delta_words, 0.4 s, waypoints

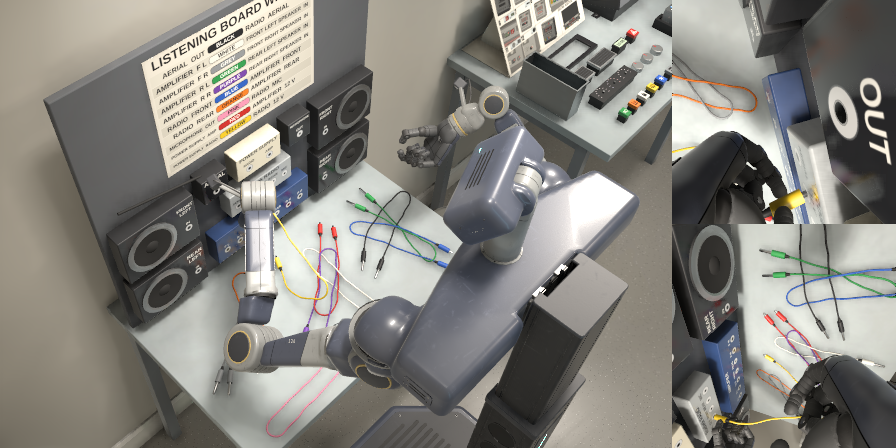R 164 1241 1195, -97 0 -24, 0 100 0, 13, tips 17 27 106, 18 66 108, 6 44 74, -10 40 66, -21 39 60. L -152 1347 1122, 17 44 88, 35 -86 36, 1, tips 16 -36 106, 18 -58 108, 7 -45 63, -11 -42 56, -22 -42 51. Base. Camera 1571, 2 79 62, 100 -2 0

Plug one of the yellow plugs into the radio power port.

R away 1 tipaway 0t500500500i500500500m500500501r500500500l500500500 L left 6 up 3 away 5 tipaway 0 close 1t505484490i504517489m500500501r500500500l501501501 B500500500
